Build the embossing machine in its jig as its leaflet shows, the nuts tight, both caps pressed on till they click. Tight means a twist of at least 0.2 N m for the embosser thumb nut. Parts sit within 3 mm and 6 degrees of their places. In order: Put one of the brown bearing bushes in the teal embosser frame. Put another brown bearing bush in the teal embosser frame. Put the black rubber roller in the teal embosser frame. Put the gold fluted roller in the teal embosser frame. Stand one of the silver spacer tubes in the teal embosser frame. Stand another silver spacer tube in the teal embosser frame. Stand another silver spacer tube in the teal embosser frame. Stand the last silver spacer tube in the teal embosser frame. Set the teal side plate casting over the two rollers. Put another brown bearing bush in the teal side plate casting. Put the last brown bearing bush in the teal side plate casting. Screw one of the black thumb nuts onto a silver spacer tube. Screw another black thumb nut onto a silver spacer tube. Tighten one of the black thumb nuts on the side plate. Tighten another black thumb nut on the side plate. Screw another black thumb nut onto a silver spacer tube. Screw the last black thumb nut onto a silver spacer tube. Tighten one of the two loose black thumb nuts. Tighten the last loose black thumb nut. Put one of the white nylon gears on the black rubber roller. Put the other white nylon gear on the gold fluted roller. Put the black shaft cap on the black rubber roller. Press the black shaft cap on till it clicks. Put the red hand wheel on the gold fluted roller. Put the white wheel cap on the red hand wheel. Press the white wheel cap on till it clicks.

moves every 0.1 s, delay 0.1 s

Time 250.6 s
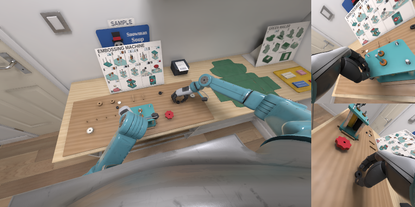C558 R538644349495600501401495514032t515523624i524570625m506571625e602575292 L468618301497600505564505423017t515470624i524437625m506437625e443607233

R501505500 L500502500
L500502500
L500502500
Lt502487496
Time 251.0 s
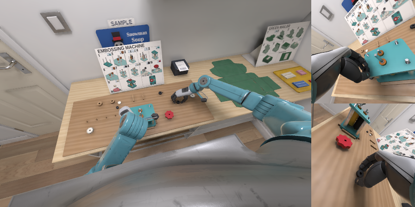C558 R538646349495600501401495514032t515523624i524570625m506571625e601576292 L468619301497600505564505423017t515470624i524437625m506437625e442607232

hold
L500500500
hold
Rt500501500i500498500m500498500
Rt500504500i500495500m500495500
hold
Rt500504500i500495500m500495500
